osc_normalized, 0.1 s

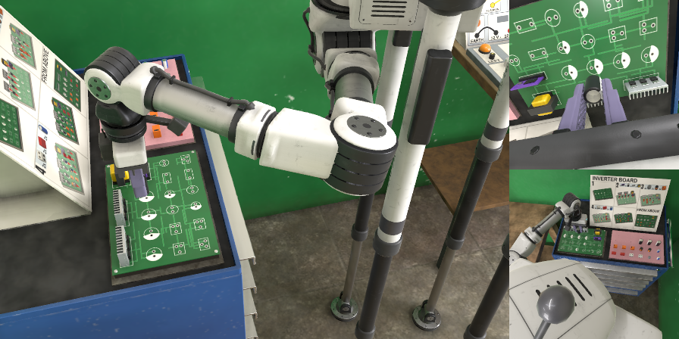R 581 273 1055, 0 0 -100, -32 95 0, 21. Base. Camera 308 914 1732, 8 -71 -70, -100 -10 -2

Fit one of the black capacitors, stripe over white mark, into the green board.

[-0.022, 0.073, 0.004, 0.000, 0.000, 0.000, 1.00, 0.000, 0.000, 0.000]
